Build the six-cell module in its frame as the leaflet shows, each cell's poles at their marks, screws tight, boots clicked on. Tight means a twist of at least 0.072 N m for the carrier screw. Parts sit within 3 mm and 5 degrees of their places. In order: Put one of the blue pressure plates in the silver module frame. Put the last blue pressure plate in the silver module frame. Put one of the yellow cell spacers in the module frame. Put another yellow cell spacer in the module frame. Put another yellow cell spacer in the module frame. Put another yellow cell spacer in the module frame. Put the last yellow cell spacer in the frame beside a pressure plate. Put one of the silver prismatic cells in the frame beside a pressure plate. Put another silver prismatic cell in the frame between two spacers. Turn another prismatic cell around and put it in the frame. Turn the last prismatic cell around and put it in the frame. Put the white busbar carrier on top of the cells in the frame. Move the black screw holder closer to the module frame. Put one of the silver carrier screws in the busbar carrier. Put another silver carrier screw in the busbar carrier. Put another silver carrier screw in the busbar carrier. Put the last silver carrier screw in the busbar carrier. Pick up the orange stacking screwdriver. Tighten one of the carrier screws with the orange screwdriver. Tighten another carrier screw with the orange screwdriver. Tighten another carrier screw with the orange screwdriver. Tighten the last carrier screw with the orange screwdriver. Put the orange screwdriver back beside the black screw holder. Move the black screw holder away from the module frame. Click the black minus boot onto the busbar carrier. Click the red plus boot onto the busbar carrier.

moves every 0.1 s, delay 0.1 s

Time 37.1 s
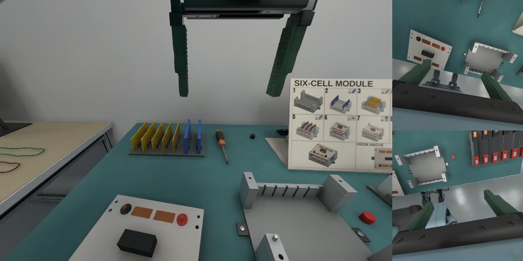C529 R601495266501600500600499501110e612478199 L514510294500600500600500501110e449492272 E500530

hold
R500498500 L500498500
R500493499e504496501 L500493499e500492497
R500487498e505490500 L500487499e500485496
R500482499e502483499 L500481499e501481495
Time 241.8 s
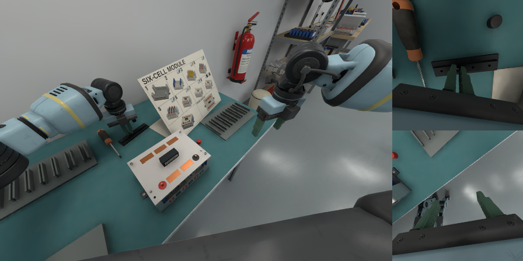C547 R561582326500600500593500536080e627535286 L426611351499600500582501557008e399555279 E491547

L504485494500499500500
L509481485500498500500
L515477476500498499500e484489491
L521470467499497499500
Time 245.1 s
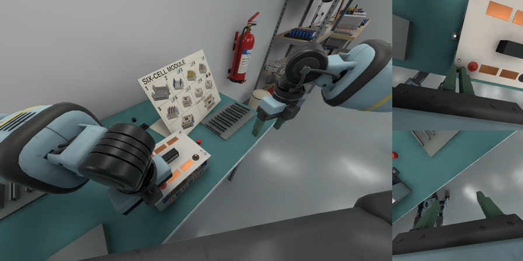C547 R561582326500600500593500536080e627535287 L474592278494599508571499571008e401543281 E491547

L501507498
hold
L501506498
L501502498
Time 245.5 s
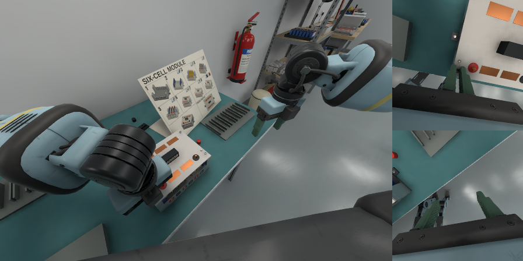C547 R561582326500600500593500536080e627535287 L474593278493599508571499571008e401543281 E491547

L502498498
L502494498
L500492500
hold
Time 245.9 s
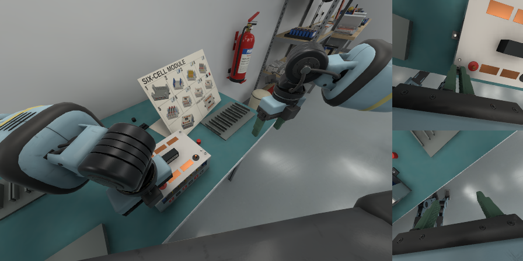C547 R561582326500600500593500536080e627535286 L475591278494600507571499571008e401543281 E491547

hold
L500500500
hold
hold
L501501499502501502500
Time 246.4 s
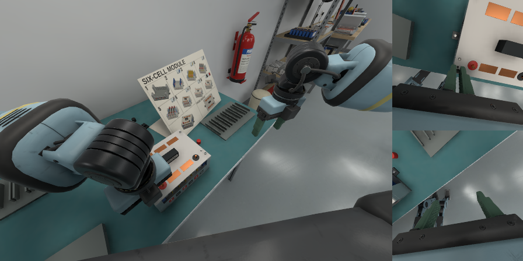C547 R561582326500600500593500536080e627535286 L474590278494600507571499571008e401542281 E491547

L502501499504501504500
L503502499504500504500e511491506
L502502499503500503500e509488504
L501504499e505488501
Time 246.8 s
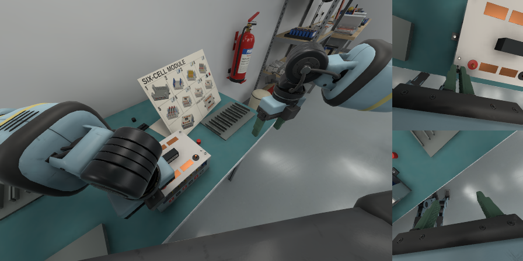C547 R561582326500600500593500536080e627535286 L475591277489599512571499570008e404540283 E491547

L500507499e501494500
L499508500e500498499
L499507500500500500500e500503500
hold
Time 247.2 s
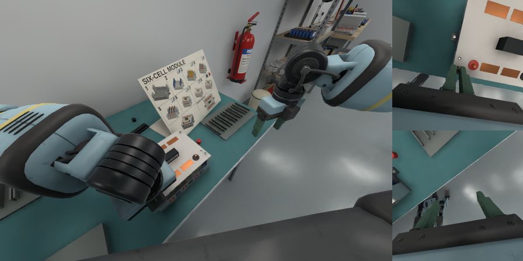C547 R561582326500600500593500536080e627536287 L475593277488598514571499570008e406537283 E491547

hold
hold
hold
L501502499
L501498499
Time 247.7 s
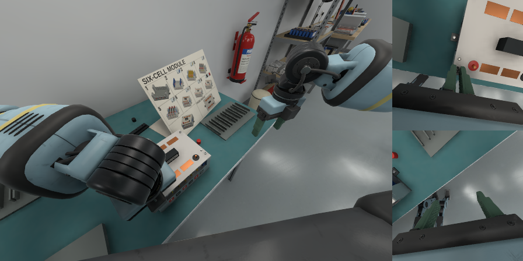C547 R561582326500600500593500536080e627535287 L475593277488598514571499570008e406537283 E491547

L500494499
L500492500
L500495500
hold
